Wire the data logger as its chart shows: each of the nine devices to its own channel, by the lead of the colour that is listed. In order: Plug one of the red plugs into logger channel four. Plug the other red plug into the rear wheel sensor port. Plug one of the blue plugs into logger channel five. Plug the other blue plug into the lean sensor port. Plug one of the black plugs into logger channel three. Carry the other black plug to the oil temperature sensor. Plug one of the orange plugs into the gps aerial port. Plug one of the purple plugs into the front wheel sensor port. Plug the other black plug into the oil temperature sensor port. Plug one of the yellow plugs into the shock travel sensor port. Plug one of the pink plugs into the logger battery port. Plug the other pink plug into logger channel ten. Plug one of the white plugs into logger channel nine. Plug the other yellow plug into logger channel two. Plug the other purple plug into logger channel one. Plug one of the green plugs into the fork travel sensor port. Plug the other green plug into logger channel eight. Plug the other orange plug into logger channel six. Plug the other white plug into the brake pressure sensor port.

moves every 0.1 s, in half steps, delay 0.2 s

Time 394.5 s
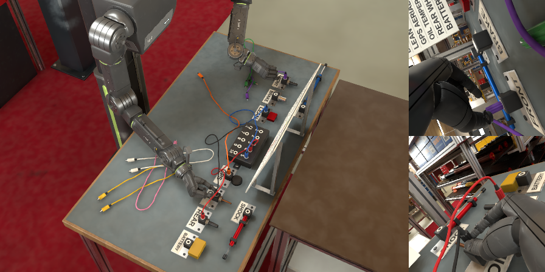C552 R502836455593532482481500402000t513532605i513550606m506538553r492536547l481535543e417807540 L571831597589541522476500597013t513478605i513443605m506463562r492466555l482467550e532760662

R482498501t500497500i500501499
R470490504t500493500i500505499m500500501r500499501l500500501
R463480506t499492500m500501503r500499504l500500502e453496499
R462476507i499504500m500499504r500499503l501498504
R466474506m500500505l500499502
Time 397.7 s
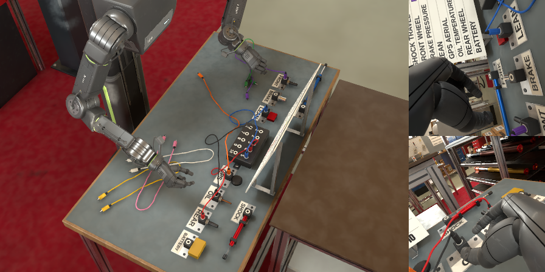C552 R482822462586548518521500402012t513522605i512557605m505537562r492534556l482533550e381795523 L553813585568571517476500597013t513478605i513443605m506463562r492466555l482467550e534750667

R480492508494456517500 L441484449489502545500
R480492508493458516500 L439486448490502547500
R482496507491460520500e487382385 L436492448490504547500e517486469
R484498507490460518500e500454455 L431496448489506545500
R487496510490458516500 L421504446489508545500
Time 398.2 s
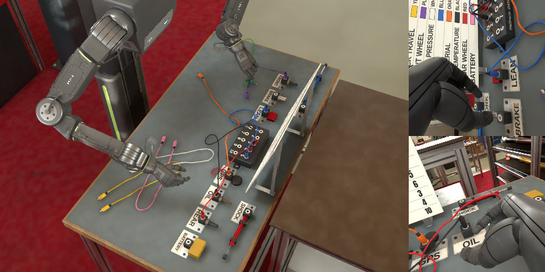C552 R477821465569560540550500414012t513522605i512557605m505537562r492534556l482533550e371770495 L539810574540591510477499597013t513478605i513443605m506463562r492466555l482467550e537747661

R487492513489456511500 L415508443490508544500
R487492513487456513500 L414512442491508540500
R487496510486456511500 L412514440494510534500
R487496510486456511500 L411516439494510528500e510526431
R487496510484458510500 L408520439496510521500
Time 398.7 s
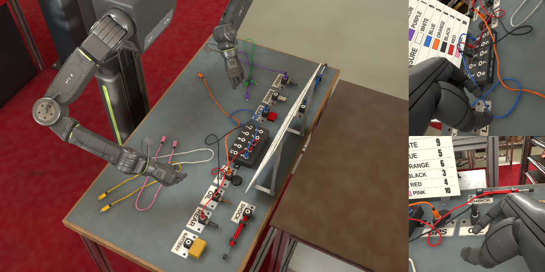C552 R474820467547571553575500434012t513522605i512557605m505537562r492534556l482533550e372768491 L520812561511599502483499599013t513478605i513443605m506463562r492466555l482467550e540750650

R486498511484458510500 L405526445497510514500
R487498510484458510500 L404530446499510507500
R487498513483458508500 L404534446497510503500
R487498513482458507500 L408536445499510501500e475550409
R489500514483458506500 L410540446499510501500
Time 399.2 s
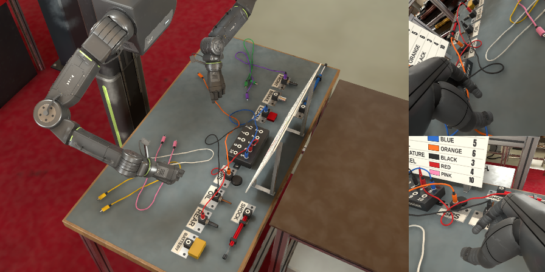C552 R471819469524580555592500461012t513522605i512557605m505537562r492534556l482533550e375766487 L500818547500600501491499600013t513478605i513443605m506463562r492466555l482467550e539760632

R491500514483458506500 L414546450500508500500
R490502516482458504500 L421550455497506500500
R490502516482458501500 L431552459497506500500e458542438
R489504517482458501500 L445552465
R489504517483460500500 L458546472
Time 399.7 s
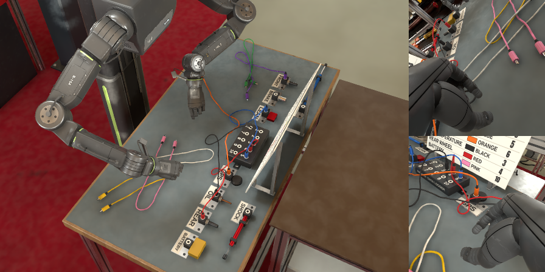C552 R468820472504588548600500491012t513522605i512557605m505537562r492534556l482533550e378763483 L481827536500600501497499600013t513478605i513443605m506463562r492466555l482467550e530772615

R487504516482460499500 L473536479
R487504516482458499500 L483524489
R487506516482458496500 L492512494
R487508516482458496500
R486508517483458494500
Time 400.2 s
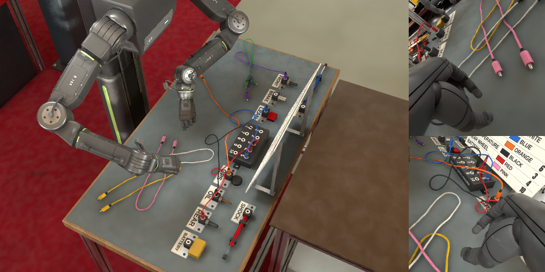C552 R465821474492594534597500523012t513522605i512557605m505537562r492534556l482533550e381762481 L475834531500600500498500600013t513478605i513443605m506463562r492466555l482467550e525776610

R486508520483458494500
R486510520484458493500
R486512520484460490500
R487514518484460490500
R487518518486458489500
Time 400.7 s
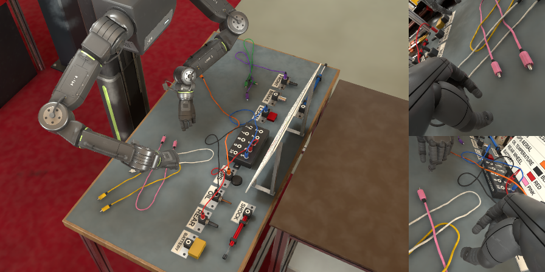C552 R462823477489598519585500552012t513522605i512557605m505537562r492534556l482533550e381762480 L475834531500600500498500600013t513478605i513443605m506463562r492466555l482467550e525777610

R487520518486458489500e503498497
R489520520487458487500
R490524521487460487500
R493528524490464487500
R496536524492470489500
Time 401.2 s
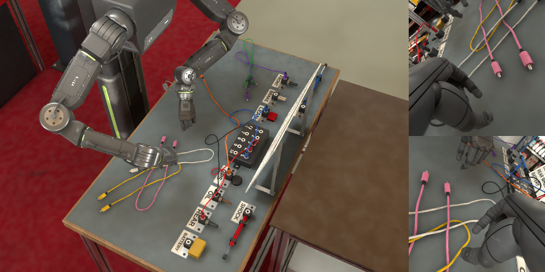C552 R460827481494600505565500576012t513522605i512557605m505537562r492534556l482533550e382762480 L475834531500600500498500600013t513478605i513443605m506463562r492466555l482467550e525776610

R497538523494478492500
R501534518496486496500
R501526513497492497500
R501514507
hold
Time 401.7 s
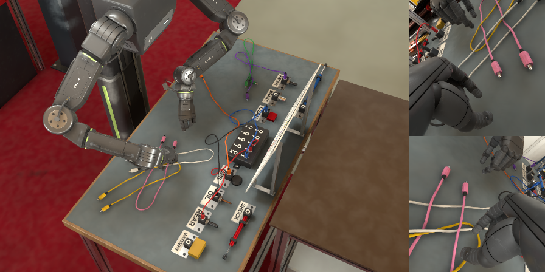C552 R460834485499600501552500586012t513522605i512557605m505537562r492534556l482533550e383767482 L475834531500600500498500600013t513478605i513443605m506463562r492466555l482467550e525776610

R500502503
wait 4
L501502504
hold
hold
hold
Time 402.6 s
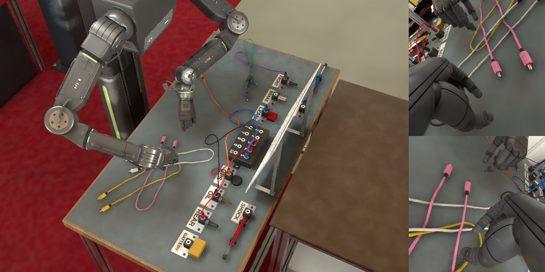C552 R460835485499600500551500586012t513522605i512557605m505537562r492534556l482533550e383767482 L475834531500600500498500600013t513478605i513443605m506463562r492466555l482467550e525776610

hold
R500494503e500488497 L499494501e501488496
R500480503e500474497 L499480501e501472496
R499464501e500460497 L500466503e503460497
R499460501e501458499 L499462504e501456499
R499470501 L499470504
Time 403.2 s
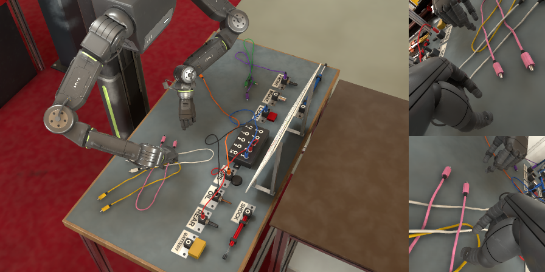C552 R460832485499600500551500586012t513522605i512557605m505537562r492534556l482533550e383766482 L475832531500600500498500600013t513478605i513443605m506463562r492466555l482467550e525775610

R500486503
hold
hold
hold
L499502501
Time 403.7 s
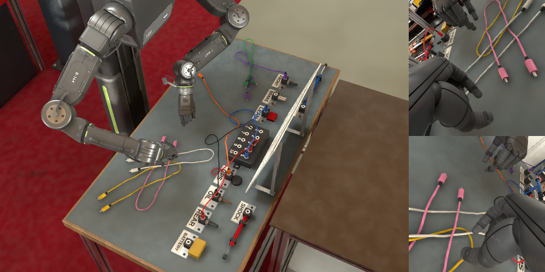C552 R460828485499600500551500586012t513522605i512557605m505537562r492534556l482533550e383760482 L475827531500600500498500600013t513478605i513443605m506463562r492466555l482467550e525769610

hold
B500497500
B500488500
B500476500
L497502497501502499500 B500465500
B500456500
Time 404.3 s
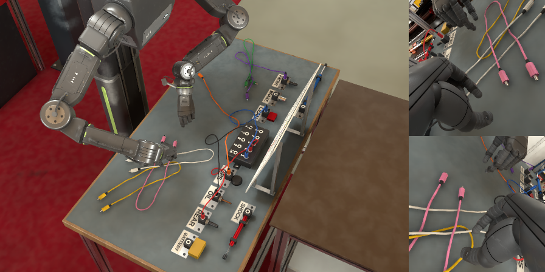C552 R458827481499600500551501586012t513522605i512557605m505537562r492534556l482533550e381760477 L473827528499600499498501600013t513478605i513443605m506463562r492466555l482467550e523769605

B500450500
B500448500
B500449501
B500453501
B500459500
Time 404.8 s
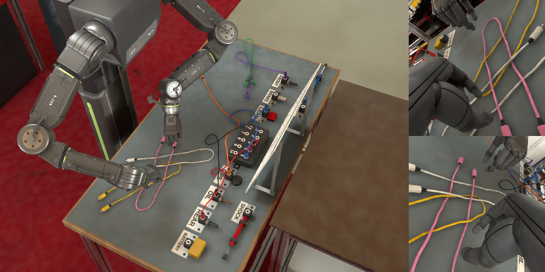C552 R445828457500600500551500586012t513522605i512557605m505537562r492534556l482533550e368760454 L461828503500600500498500600013t513478605i513443605m506463562r492466555l482467550e511769581

B500469500
B500481500
B500492500
hold
hold
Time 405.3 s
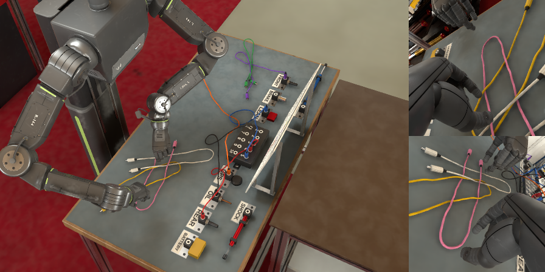C552 R439828444500600501551500586012t513522605i512557605m505537562r492534556l482533550e362760441 L454828490500600500498500600013t513478605i513443605m506463562r492466555l482467550e504769569

hold
hold
hold
hold
hold
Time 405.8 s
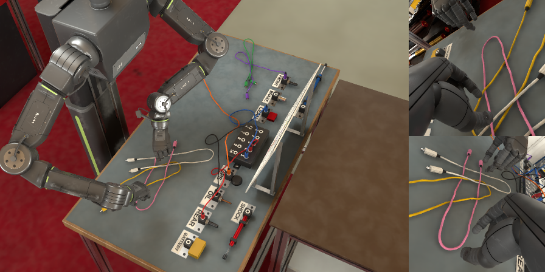C552 R439828444500600500551500586012t513522605i512557605m505537562r492534556l482533550e362760441 L454827490500600500498500600013t513478605i513443605m506463562r492466555l482467550e504769569

hold
hold
hold
R500510503 L499510501t500501500i500499500
R500518503500498500500 L497520503
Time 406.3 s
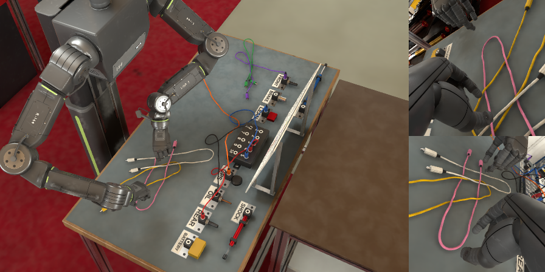C552 R439828444499600500551500586012t513522605i512557605m505537562r492534556l482533550e362760441 L454827490500600500498500600013t513478605i513443605m506463562r492466555l482467550e504769569

R500532503500494500500 L496534501500498500500
R500542503500492500500 L494544503500496500500
R501550501500490500500 L493550501500494500500
R500552503499492499500 L493552501497494500500
R500546503499494499500 L496548499
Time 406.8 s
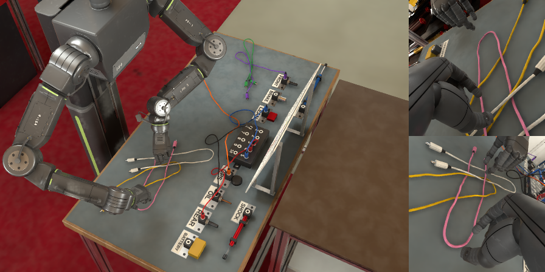C552 R439835444499600501548500588012t513522605i512557605m505537562r492534556l482533550e365765442 L454834490500600501497499600014t513479605i513442605m506463562r492466555l482467550e501773569

R499538504 L497540500
R497528503 L499530501500500500500e493504496
R499520501 L499522501
R499512501
hold
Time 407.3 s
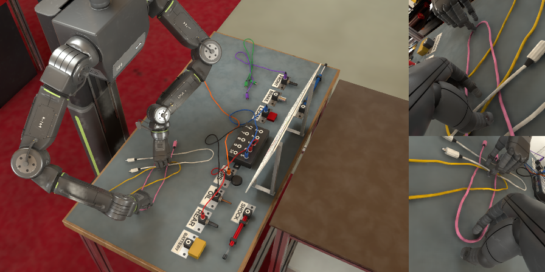C552 R439842444500600500545500589012t513522605i512557605m505537562r492534556l482533550e367769445 L453842490500600500495500600014t513480605i513442605m506463562r492466555l482467550e497777570

Lt500499500
Rt500503500i500498500 Lt500496500i499502500
Rt500506500i500496500 Lt500494500i500504500
hold
Rt500506499i500495500 Lt501493500i501505500
Rt500507499i500495500 Lt501492499i501505500
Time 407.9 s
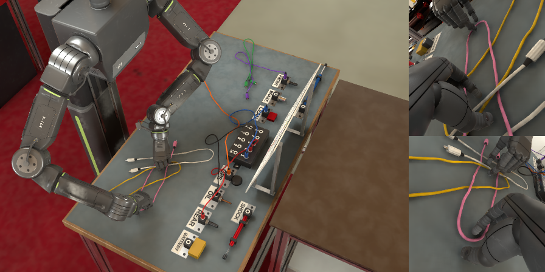C552 R439843444500600500545500589009t513524605i513554605m505536562r492534556l482533550e367770445 L453842490500600500495500600012t512479605i513445605m506463562r492466555l482467550e497776569

Lt501492499i500505500
Rt500504500i501495500 Lt501491499i500505500
Rt500503500i501494500 Li500505500
Rt500503500i501494500 Lt501491499i501505500
Rt500504500i501493499 Lt501490499i501505500
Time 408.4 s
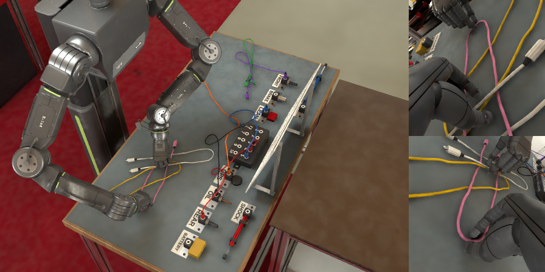C552 R439843445500600500545500589000t513531604i513550606m505536562r492534556l482533550e367770445 L453842490500600500495500600008t512477606i513451606m506463562r492466555l482467550e497776569

Rt500504500 Lt501492499i501505499
Rt500504500i501495499 Lt500494500i500505499
Rt500504500 Lt500493499i500506498
Rt500505500i501495499 Lt500492499
Rt500506499i501495498 Lt500491499i501506498
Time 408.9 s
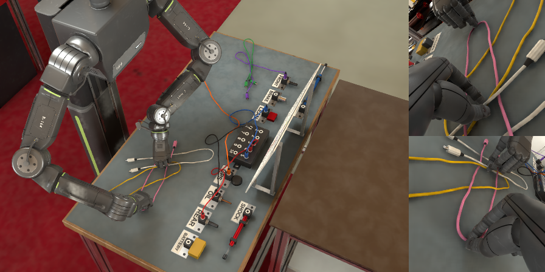C552 R439843444500600500545500589000t513535605i514544606m505536562r492534556l482533550e367770445 L453842490500600500495500600000t512469606i514456606m506463562r492466555l482467550e497776569

Rt500506498i501494498 Lt501490499
Rt500510496i501489496m500500498r500500498l501500498 Li501504499
Rt501514494i502485494m500500497 Lt502488496i502510497r500500499
Rr500500497 Lt502482494i503515494m500500497r500500497l500500498
R497504494m500500497l501500498 Lt502480493i503517493
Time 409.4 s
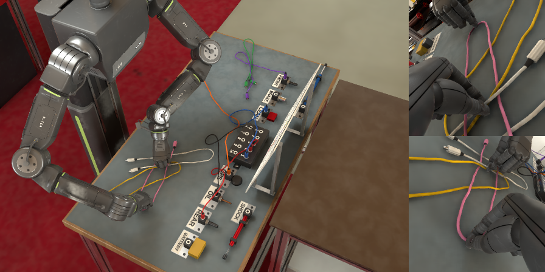C552 R439843444500600500545500589000t512537605i514543605m505537560r492534554l482533549e367770445 L453842490500600500495500600000t512468606i514456606m506463562r492466555l482467550e497776569

R496508487r500500498 Ll501500498
R492506475500504500500m500500497r500500498l500500498 Li503515494m500500497r500500498l501500498
R487506462499508501500r500500498l500500498 Lr500500498
R482504450499512501500m500500497r500500498 Lm500500497r500500498l500500498
R479506445499516501500r500500498l500500498 Lm500500497r500500498l500500498
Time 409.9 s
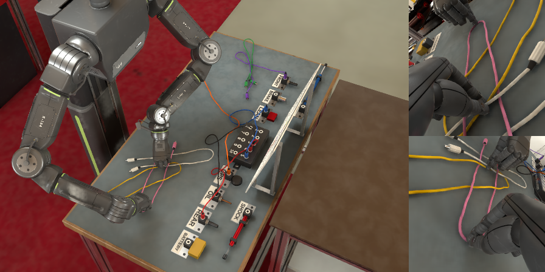C552 R438843442500600501546499589000t510539604i515541605m505537557r492533551l483533546e368769445 L453842490500600500495500600000t512467606i514458605m506463558r492466552l483467547e497776569

R477504446500522500500m500500498r500500498l500501498 Lr500500498
R477504443500524500500t504510497m500501498r500501498 Lm500500498r499500498l500500498
R479504445500526500500 Lm500499498
R480506446497526500500l500501499 Lr500499499l500499499
R480506446497524500500t504510497r499501499 Lr500499499
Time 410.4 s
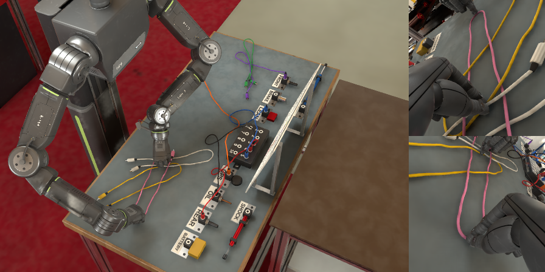C552 R434842430500600501559499581000t509540603i515540605m505537553r492534548l482534544e366768444 L453842490500600500495500600000t512467606i514458605m506463554r492466549l482467544e497776569

R480506446499522501500t504510496
R482508448499518501500i501488494l500501500 Lr500499499l500499499
R485508450499514501500r500501499
R487508459
R490508470i500490495 Lr499499500
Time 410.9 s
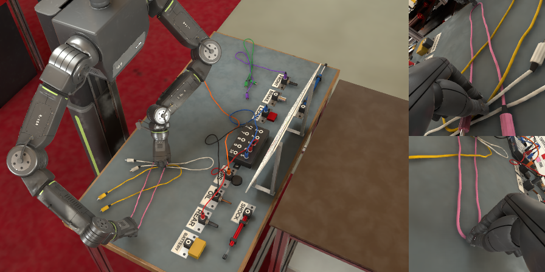C552 R430842418500600501572500570000t510542603i517538604m505538553r491535547l482535543e366767443 L453842490500600500495500600000t512467606i514458605m506462553r492465547l482465543e498776569

R496500484499502499500t504507498r500501500
Ri500493497
Rt505504498i500497499
Rt505502499i500499500
Rt505492503i499508503m501498503r500499503l501499502
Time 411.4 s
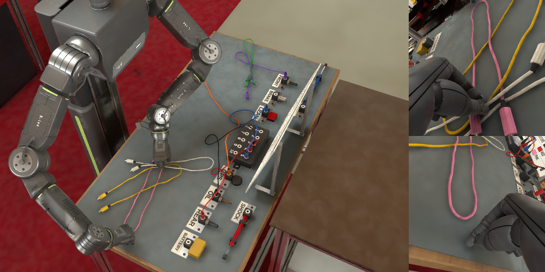C552 R429843414500600501573500568000t508544602i516534602m505539553r492536547l482535543e367767443 L453842490500600500495500600000t512467606i514458605m506462553r491464547l482465543e498776569

Rm500498506r500498505l501498504
Rt505493503m500499507r500498506l500498505
Rt505493503m500499507r500499505l500499504
Rm500500506l500499503
Rr500500502
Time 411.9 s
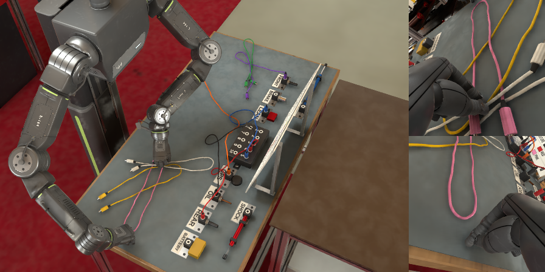C552 R429843414500600500573500568000t508544601i516534602m505537558r492534553l482533548e367767443 L453842490500600500495500600000t512467606i514458605m506462553r491464547l482465543e498776569

hold
Rl500500501
Rm500500502
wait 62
R501496501t505492503
R501490504t505488504i498512504
R500486511500494500500t505482503i497518503
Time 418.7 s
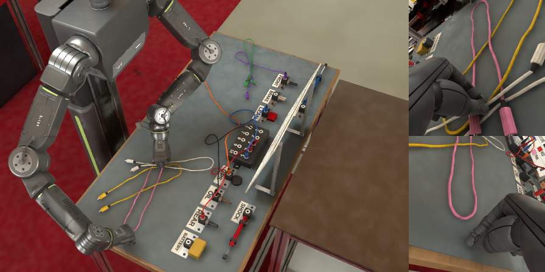C552 R429843414500600500573500568000t508544601i516535603m505537561r492534555l482533550e367767443 L453842490500600500495500600000t512467606i514458605m506462553r491464547l482465543e498776569

R499484521500488500500t505479504i497519503
R501488533500482500500t505484502i497516501
R501496541500480500500i499508500
R503506537500484500500
R503516528500488500500
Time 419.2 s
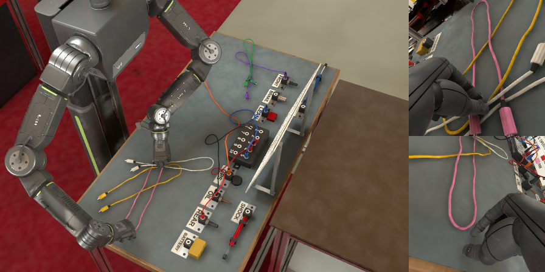C552 R429840419500600500567500575008t512524605i513554605m505537562r492534555l482533550e365765443 L453842490500600500495500600000t512467606i514458605m506462553r491464547l482465543e498776569

R501520516
R500516508
R500510503
hold
Rt500503500i500498500
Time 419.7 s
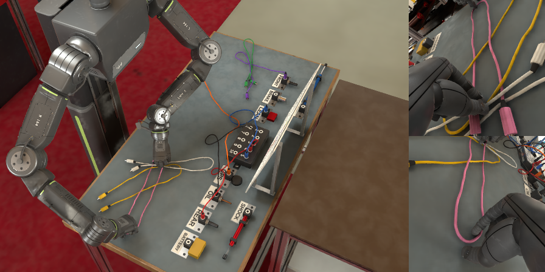C552 R429843422500600500563500578010t513523604i513555605m505537562r492534555l482533550e365767443 L453842490500600500495500600000t512467606i514458605m506462553r491464547l482465543e498776569

Rt500505500i500496500
hold
Rt500506500i500495500
Rt500506500i501495500
Rt500503499i500498499
Rt500509497i501493498m500500499r500500499l500500499
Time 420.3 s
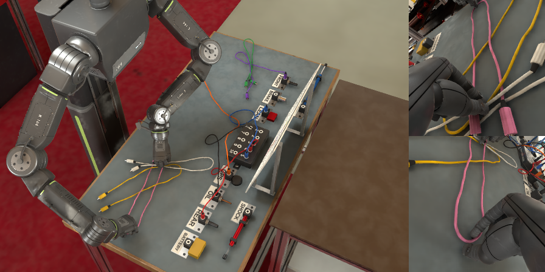C552 R429843422500600500563500578004t513527605i513550605m505537562r492534555l482533550e365767443 L453842490500600500495500600000t512467606i514458605m506462553r491464547l482465543e497776569

Rt501514496i502490497m500500497r500500497l501500498
R500504503t501514496i502489497
Rt501509497i501493497m500500497l501500498
Rt501508497i501493497m500500497r500500498l500500498
Rr500500498l500500498
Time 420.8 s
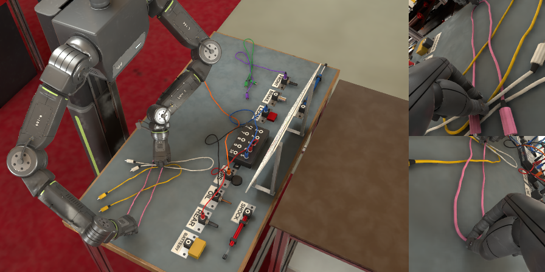C552 R429843422500600500563500578000t513535603i514543604m505537559r492534552l483533548e366767443 L453842490500600500495500600000t512467606i514458605m506462553r491464547l482465543e498776569

Rm500500497r500500498l500500498
R499502499r500500498l500500498
R497502494m500500498r500500498
R496502487m500500498r500501498l500501498
R496502479500498500500m500500498r500501498
R497502472500496500500m500500498e517494486
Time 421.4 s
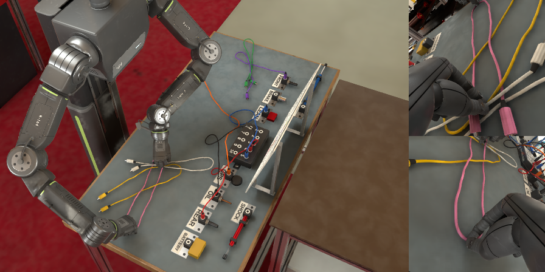C552 R429843421500600500563500578000t513536603i515543604m505537555r492534549l482533545e366767443 L453842490500600500495500600000t512467606i514458605m506462553r491464547l482465543e498776569

R501502467500494500500m500501498r500501499l500501499
R504502465499492501500e530492479
R506502466499492501500t501506498
R510504467499490501500r499501499l500501500e535494479
R514504472500490500500i501494498
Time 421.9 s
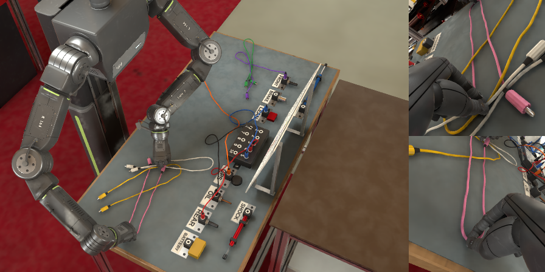C552 R429843414500600500559500581000t513536603i515543604m505538552r492535548l482534543e372767440 L453842490500600500495500600000t512467606i514458605m506462553r491464547l482465543e498776569

R518504473
R520502475500494500500t500505498e537496486
R518502479i500495498
R516502484t500503499i500497499m500500501
Rt500502499i500498499r500500501e513492493
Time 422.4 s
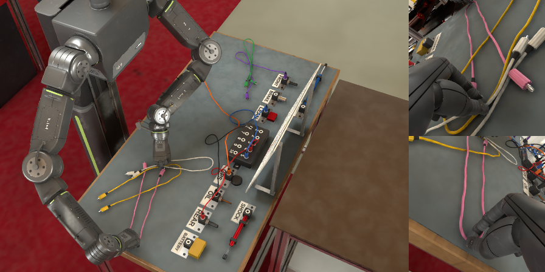C552 R433843408500600501555499584000t513537603i515543604m505538552r491536547l482535543e380767437 L453842490500600500495500600000t512467606i514458605m506462553r491464547l482465543e498777569

R506502497t500501500m500499502l500499501
Ri500499500m500499502r500499502
Ri500498500m500499502l501499502
Rt500502499i500497499
Rt500501500i500499500
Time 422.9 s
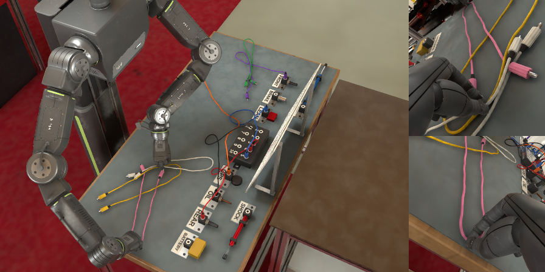C552 R434843407499600501554500584000t513537603i515543604m505537555r491535548l481534544e382766436 L453842490500600500495500600000t512467606i514458605m506462553r491464547l482465543e498776569

Rt500499500m500500502r500500501l500500501 L497506503t502483495i502512495
Ri500501500r500500502 L494500503t502485495i502511495
R499504501m500500503r500499502l500499502 L489488500500498500500i502510496
Rt500499501r500499502 L483474494500496500500i499510496
Rm500500502r500499502l500499502 L484456493500490500500t499485495m500500501l500500501
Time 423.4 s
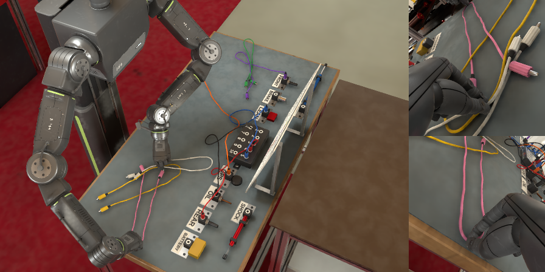C552 R435843407499600501554500584000t513536603i515543604m505537557r491535551l482534546e382766436 L452842490500600500495500600000t515467606i520460605m506462553r491464547l482465543e497777569

Rt500502500i500497500r500500501 L490444496500484500500t500487496i498509496r500501501
Ri500498500m500500499r500501499l500501499 L494436500500478500500m500501502e504492490
Rt500499500i500499500 L499432504500472500500r500501501l501500501
Rm500500499 L503434508499466499500
Rm500500501r500500501l501500501 L506440514500462500500r500500501e510480479
